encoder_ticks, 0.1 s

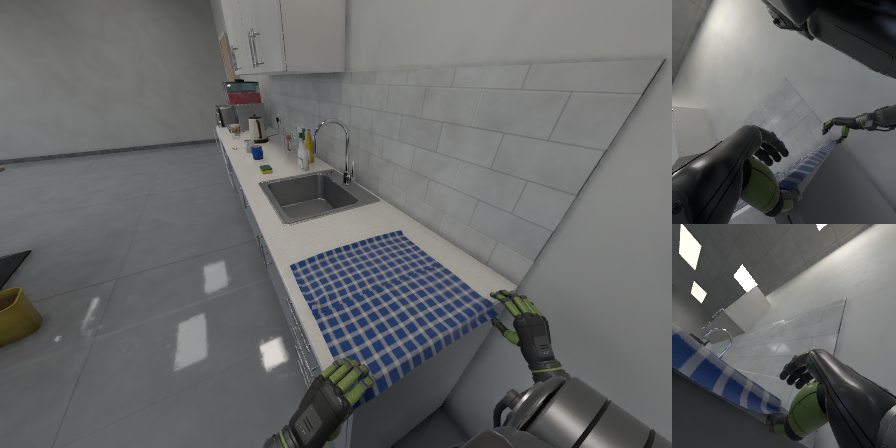R joints -8 1 84 91 121 -65 -99, 236 -597 11, 91 -33 -27, 25 -9 96, 49, tips 15 15 124, 21 79 125, 4 79 125, -12 80 121, -28 81 110. L joints 47 23 -108 112 -92 -32 131, 243 -176 10, 18 -86 -47, -10 46 -88, 46, tips 15 -16 124, 21 -77 125, 4 -77 125, -12 -78 121, -27 -80 109. Torso joints 445. Head -28 33. Camera 99 -43 524, 74 -39 -55, -47 -88 0
1961,2060,3004,3080,3425,1304,920,49,15,15,124,21,79,125,4,79,125,-12,80,121,-28,81,110,2588,2306,818,3322,1006,1687,3544,46,15,-16,124,21,-77,125,4,-77,125,-12,-78,121,-27,-80,109,445,1730,2424

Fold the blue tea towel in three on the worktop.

1959,2058,3005,3087,3425,1306,925,50,15,15,125,21,79,125,4,79,125,-12,80,121,-28,81,110,2588,2306,817,3322,1006,1686,3545,47,15,-15,125,21,-77,125,4,-78,125,-12,-78,121,-27,-80,109,445,1730,2426
